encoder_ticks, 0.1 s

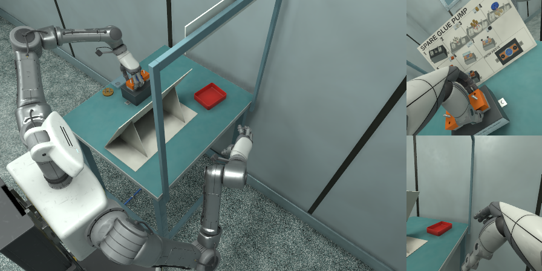R joints 27 24 -3 129 38 -74 41, 645 -168 164, 34 63 -70, 89 2 45, 104, tips 9 -10 133, 25 112 135, 7 113 135, -11 113 131. L joints 92 86 -96 94 142 -63 -72, 588 405 106, 0 0 -100, -12 99 0, 48, tips 13 -18 134, 26 -82 135, 7 -83 135, -11 -46 61. Torso joints 639. Base. Camera -19 -591 1220, 45 39 -80, 70 -71 5
2354,2316,2019,3519,2483,1209,2515,104,9,-10,133,25,112,135,7,113,135,-11,113,131,3097,3024,957,3115,3663,1328,1229,48,13,-18,134,26,-82,135,7,-83,135,-11,-46,61,639,0,0,2048

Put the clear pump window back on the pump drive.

2354,2316,2019,3519,2483,1209,2515,104,9,-10,133,25,112,135,7,113,135,-11,113,131,3105,3028,963,3114,3663,1315,1235,65,12,-9,134,25,-92,135,7,-93,135,-11,-45,68,639,0,0,2048
